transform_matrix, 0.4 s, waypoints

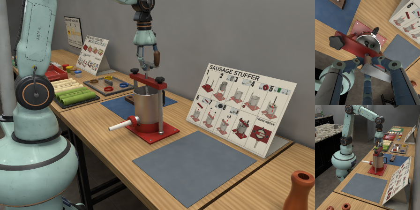R 413 -64 299, 0 -2 -100, -1 -100 2, 21, tips 0 -19 146, 17 10 146, -15 9 146. Base. Camera -196 -913 566, 57 72 -40, 78 -62 -3
matrix: 1.000 -0.008 -0.002 0.413 -0.008 -1.000 -0.024 -0.064 -0.001 0.024 -1.000 0.299; gripper: 0.021; thumb: 0.000 -0.019 0.146; index: 0.017 0.010 0.146; middle: -0.015 0.009 0.146
base: 0.000 0.000 0.000

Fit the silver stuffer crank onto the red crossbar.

matrix: 1.000 -0.008 -0.003 0.410 -0.008 -0.999 -0.052 -0.063 -0.003 0.052 -0.999 0.294; gripper: 0.006; thumb: 0.001 0.000 0.136; index: -0.009 -0.007 0.127; middle: 0.008 -0.004 0.131
